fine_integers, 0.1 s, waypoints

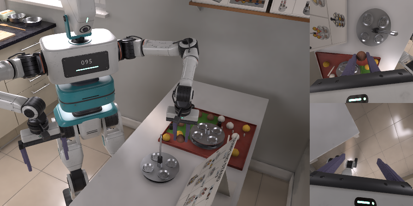R 409 -251 939, 0 0 -100, 1 -100 0, 128. L 493 301 925, -11 9 -99, -62 -79 0, 39. Base. Camera 1292 -236 1758, -74 37 -56, 44 90 2
40876,-25094,93857,31411,129,-12,12800,49320,30074,92460,-29191,10065,2126,3868,0,0,0

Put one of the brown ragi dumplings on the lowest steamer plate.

40823,-25085,93918,31420,-20,-8,12800,53606,25797,92589,-30237,6935,2064,3691,-4,-2,0
